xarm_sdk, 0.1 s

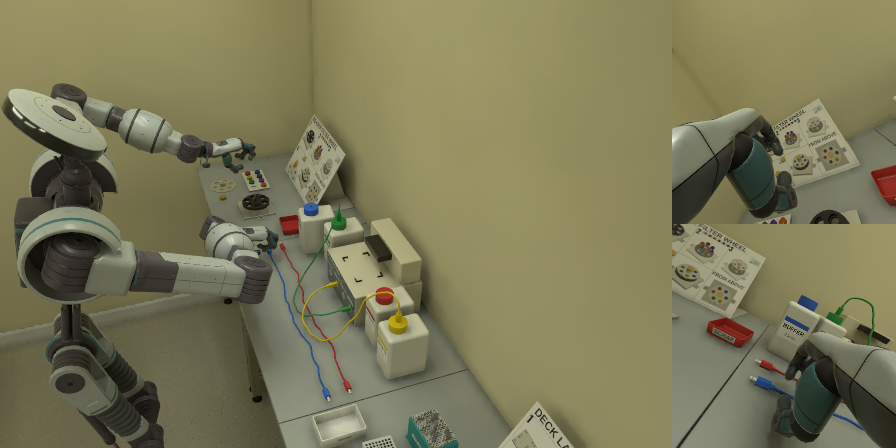R 586 309 31, 33 10 -94, 94 -8 32, 16, tips 24 33 133, 26 84 135, 9 54 93. L 601 630 243, 53 15 -83, -81 -21 -55, 16, tips 24 -33 133, 26 -84 135, 9 -54 93. Base. Camera 250 -1488 1394, 27 78 -56, 95 -33 0
right.set_servo_cartesian([586.5, 309.0, 31.5, 161.0, -6.8, 87.4])
right.set_gripper_position(112)
right.move_thumb(23.9, 33.0, 132.9)
right.move_index(25.6, 83.7, 135.3)
right.move_middle(8.9, 54.5, 93.2)
left.set_servo_cartesian([601.3, 630.2, 243.4, -146.4, 0.7, -75.2])
left.set_gripper_position(116)
left.move_thumb(24.4, -32.6, 133.2)
left.move_index(25.9, -84.0, 135.4)
left.move_middle(8.9, -54.4, 92.9)
base.move(0.0, 0.0, 0.0)

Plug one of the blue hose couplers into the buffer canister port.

right.set_servo_cartesian([587.6, 312.1, 30.2, 163.0, -6.5, 87.2])
right.move_thumb(23.9, 32.8, 132.9)
right.move_index(25.0, 83.0, 135.1)
right.move_middle(8.9, 54.5, 93.3)
left.set_servo_cartesian([601.4, 630.4, 243.4, -146.4, 0.7, -75.2])
left.set_gripper_position(121)
left.move_thumb(24.4, -32.5, 133.9)
left.move_index(25.6, -83.7, 134.9)
left.move_middle(8.9, -54.4, 93.0)
